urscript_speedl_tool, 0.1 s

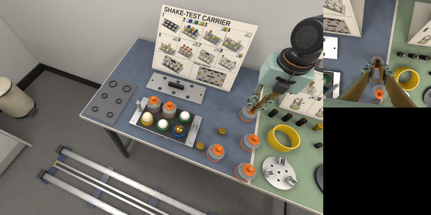R 379 598 364, 0 100 0, 92 0 -39, 15. Base. Camera 680, 0 86 52, 100 0 0

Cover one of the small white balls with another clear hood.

speedl(in_tool([-0.008, 0.002, -0.101, 0.00, 0.00, 0.00]), a=5)
rq_move(242)
set_base([0.000, 0.000, 0.00])
